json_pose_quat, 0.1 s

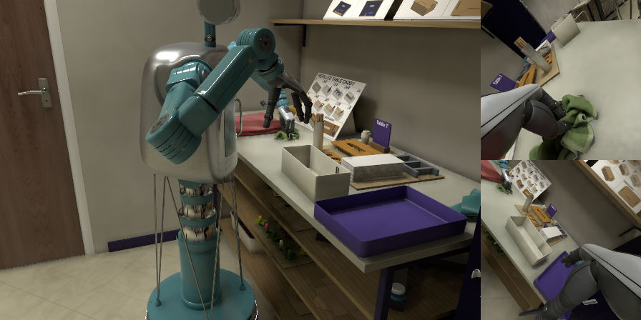R 338 -314 1122, 0 0 -100, 77 64 -1, 96, tips 15 -12 123, 21 106 124, 4 106 125. L 308 535 836, 0 0 -100, -64 77 0, 0, tips 14 -37 125, 22 -49 125, 6 -51 126. Base. Camera 379 -1302 1375, -15 93 -34, 99 16 0
{"right": {"position": [0.338, -0.314, 1.122], "rotation": [0.001, -0.423, -0.906, 0.003], "gripper": 0.096, "thumb": [0.015, -0.012, 0.123], "index": [0.021, 0.106, 0.124], "middle": [0.004, 0.106, 0.125]}, "left": {"position": [0.308, 0.535, 0.836], "rotation": [0.000, -0.342, 0.940, 0.000], "gripper": 0.000, "thumb": [0.014, -0.037, 0.125], "index": [0.022, -0.049, 0.125], "middle": [0.006, -0.051, 0.126]}, "base": [0.000, 0.000, 0.000]}

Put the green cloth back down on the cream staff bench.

{"right": {"position": [0.338, -0.314, 1.123]}, "left": {"position": [0.308, 0.535, 0.854], "thumb": [0.020, -0.075, 0.105], "index": [0.018, -0.025, 0.112], "middle": [0.005, -0.038, 0.119]}}
